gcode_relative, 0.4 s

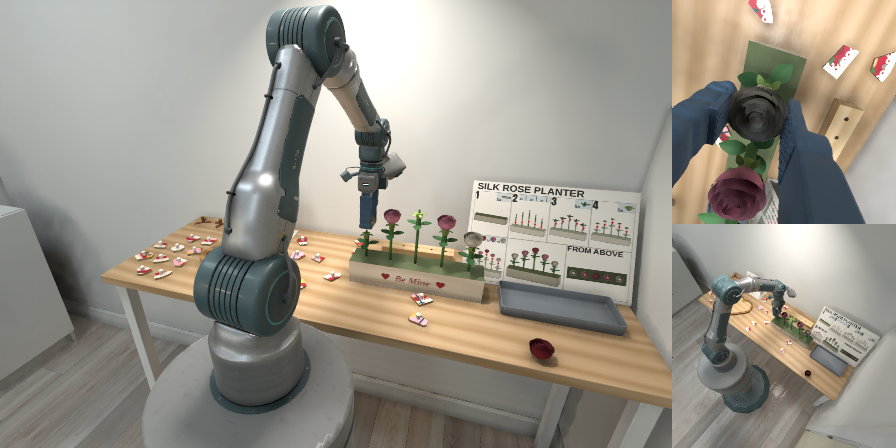R 562 -91 181, 0 0 -100, 100 -5 0, 43. Base. Camera -375 -263 600, 87 26 -41, 27 -96 -2

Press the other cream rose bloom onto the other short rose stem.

G91 G1 X0.2 Y2.4 Z-12.3 A0.0 B0.0 C0.0 S34.0
